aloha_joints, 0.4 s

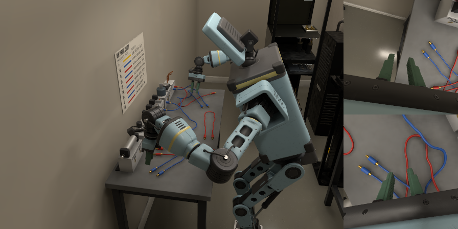R joints 101 84 -86 91 112 -71 -75, 448 -487 86, 11 41 -91, 97 -25 1, 28. L joints 78 69 -35 105 77 -103 28, 486 446 187, 17 0 -99, 2 -100 0, 28. Torso joints 416. Base. Camera 148 1340 916, 22 -85 -48, -97 -23 -4
[1.354, 1.201, -0.608, 1.832, 1.345, -1.795, 0.487, 0.26, 1.757, 1.470, -1.504, 1.596, 1.963, -1.231, -1.308, 0.26, 0.416, 0.000, 0.000, 0.000]

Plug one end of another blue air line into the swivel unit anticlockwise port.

[1.355, 1.199, -0.609, 1.831, 1.344, -1.796, 0.487, 0.26, 1.705, 1.468, -1.495, 1.789, 1.935, -1.331, -1.582, 0.26, 0.416, 0.000, 0.000, 0.000]
